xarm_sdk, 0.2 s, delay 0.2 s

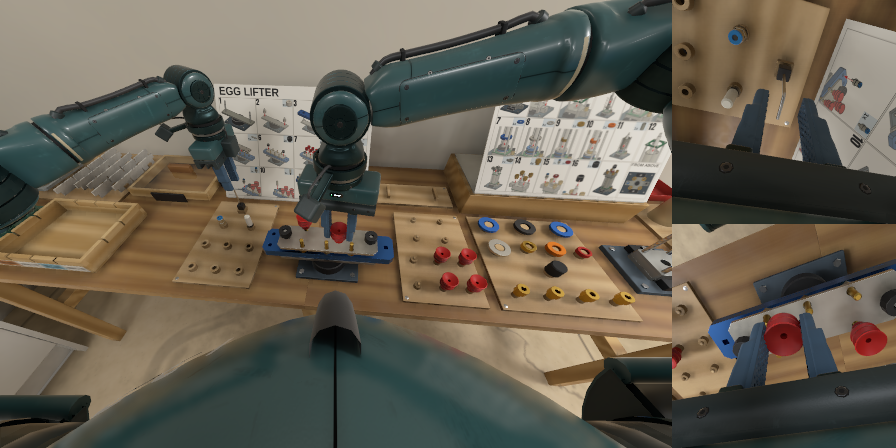R 361 -6 147, 0 0 -100, 20 98 0, 29. L 557 261 107, 0 0 -100, 100 -7 0, 29. Base. Head 0 49. Camera 108 0 455, 66 0 -75, 0 -100 0
right.set_servo_cartesian([360.6, -6.1, 146.8, -179.9, 0.0, 168.6])
right.set_gripper_position(223)
left.set_servo_cartesian([556.8, 260.8, 106.7, 179.8, -0.1, 85.7])
left.set_gripper_position(220)
base.move(0.0, 0.0, 0.0)
head.move(-0.1, 48.7)

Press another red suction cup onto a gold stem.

right.set_servo_cartesian([375.4, 63.8, 137.9, -180.3, 0.8, 181.7])
right.set_gripper_position(131)
left.set_servo_cartesian([556.7, 260.8, 106.6, 179.8, -0.1, 85.7])
